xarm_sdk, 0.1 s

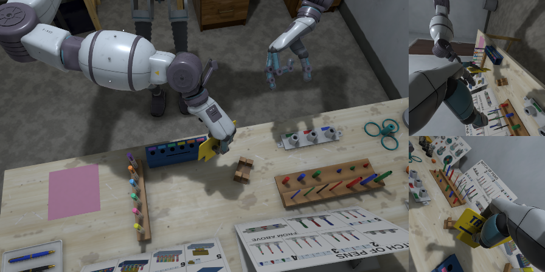R 765 252 180, 10 -2 -100, 76 65 6, 0, tips 21 48 153, 29 66 153, 6 65 154. L 603 469 273, 74 21 -64, -27 96 0, 61, tips 21 -2 153, 21 -114 154, 8 -54 93. Base. Camera 1138 204 987, -44 1 -90, 1 100 1
right.set_servo_cartesian([765.1, 252.1, 180.1, 176.5, 4.5, 130.5])
right.set_gripper_position(0)
right.move_thumb(21.3, 48.0, 152.6)
right.move_index(29.3, 65.6, 153.3)
right.move_middle(5.9, 65.3, 154.4)
left.set_servo_cartesian([603.5, 469.5, 273.3, 179.9, 50.0, -164.2])
left.set_gripper_position(439)
left.move_thumb(21.0, -2.2, 153.0)
left.move_index(21.1, -113.7, 154.3)
left.move_middle(8.4, -54.4, 92.8)
base.move(0.0, 0.0, 0.0)

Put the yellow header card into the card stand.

right.set_servo_cartesian([750.9, 201.4, 178.2, 174.4, 6.2, 114.3])
right.move_thumb(24.3, 73.0, 142.4)
right.move_index(29.0, 52.2, 147.3)
right.move_middle(6.8, 55.9, 149.8)
left.set_servo_cartesian([603.5, 470.5, 273.0, 179.9, 49.9, -164.2])
left.set_gripper_position(441)
left.move_thumb(20.8, -2.1, 153.0)
left.move_middle(8.4, -54.4, 92.9)
base.move(0.0, 0.1, 0.0)
